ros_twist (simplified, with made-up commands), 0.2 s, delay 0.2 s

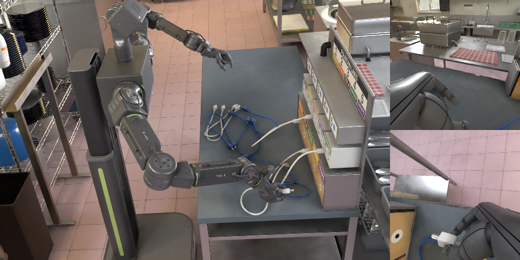R 607 -345 70, 71 59 -39, 4 -58 -82, 4, tips 13 28 104, 13 51 105, 5 38 53, -8 35 47, -18 35 43. L 446 354 228, 42 -49 -76, -77 -64 0, 17, tips 13 -19 104, 13 -60 105, 5 -37 62, -8 -34 56, -18 -33 50. Base. Camera 410 -1585 1178, -6 83 -55, 100 2 -9

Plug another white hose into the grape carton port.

right_twist: {linear: {x: 0.125, y: 0.063, z: -0.021}, angular: {x: 0.00, y: 0.00, z: 0.00}}
right_gripper: {position: 0.000}
right_thumb: {thumb_x: 0.000, thumb_y: 0.000, thumb_z: 0.000}
right_index: {index_x: 0.000, index_y: 0.000, index_z: 0.000}
right_middle: {middle_x: 0.000, middle_y: 0.000, middle_z: 0.000}
right_ring: {ring_x: 0.000, ring_y: 0.000, ring_z: 0.000}
right_little: {little_x: 0.000, little_y: 0.000, little_z: 0.000}
left_twist: {linear: {x: 0.002, y: 0.000, z: -0.001}, angular: {x: 0.00, y: 0.00, z: 0.00}}
left_gripper: {position: 0.017}
left_thumb: {thumb_x: 0.000, thumb_y: 0.000, thumb_z: 0.000}
left_index: {index_x: 0.000, index_y: 0.000, index_z: 0.000}
left_middle: {middle_x: 0.000, middle_y: 0.000, middle_z: 0.000}
left_ring: {ring_x: 0.000, ring_y: 0.000, ring_z: 0.000}
left_little: {little_x: 0.000, little_y: 0.000, little_z: 0.000}
cmd_vel: {linear: {x: 0.000, y: 0.000}, angular: {z: 0.00}}
